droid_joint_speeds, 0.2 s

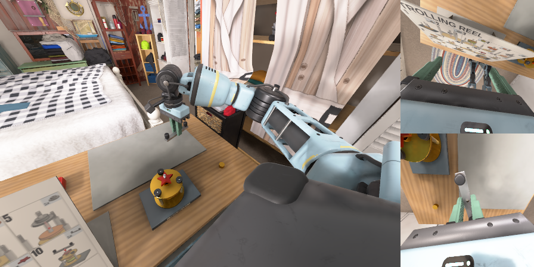R joints 113 44 -75 89 -93 102 -55, 563 -272 168, 1 0 -100, 99 17 1, 17. L joints 4 138 40 105 133 -86 40, 436 283 338, 0 0 -100, 0 -100 0, 110. Torso joints 408. Base. Head -42 39. Camera 177 -57 504, 58 -52 -63, -66 -75 0

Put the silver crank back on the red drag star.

[-0.04, -0.02, 0.06, 0.72, 0.14, 0.06, 0.42, 0.92, 0.00, 0.00, 0.00, 0.00, 0.00, 0.00, 0.00, 0.00, 0.000, 0.000, 0.000, 0.00, 0.00, 0.00]
